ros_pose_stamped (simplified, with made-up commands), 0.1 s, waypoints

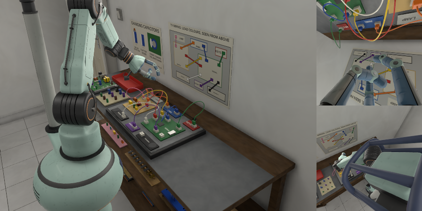R 457 238 222, 61 -43 -67, 67 73 14, 28, tips 0 28 102, 16 9 147, -17 10 147. Base. Camera -161 -856 758, 43 76 -49, 84 -53 -8
pose: {position: {x: 0.4573, y: 0.2383, z: 0.2220}, orientation: {x: 0.359, y: 0.839, z: -0.086, w: 0.400}}
gripper: {position: 0.0283}
thumb: {thumb_x: 0.0000, thumb_y: 0.0280, thumb_z: 0.1021}
index: {index_x: 0.0164, index_y: 0.0095, index_z: 0.1465}
middle: {middle_x: -0.0168, middle_y: 0.0099, middle_z: 0.1469}
base: {forward: 0.0000, left: 0.0000, turn_left: 0.000}

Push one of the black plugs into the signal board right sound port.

pose: {position: {x: 0.4698, y: 0.2223, z: 0.2210}, orientation: {x: 0.479, y: 0.779, z: -0.064, w: 0.400}}
gripper: {position: 0.0279}
thumb: {thumb_x: 0.0000, thumb_y: 0.0280, thumb_z: 0.1015}
index: {index_x: 0.0160, index_y: 0.0099, index_z: 0.1467}
middle: {middle_x: -0.0169, middle_y: 0.0099, middle_z: 0.1468}
base: {forward: 0.0002, left: -0.0003, turn_left: 0.000}
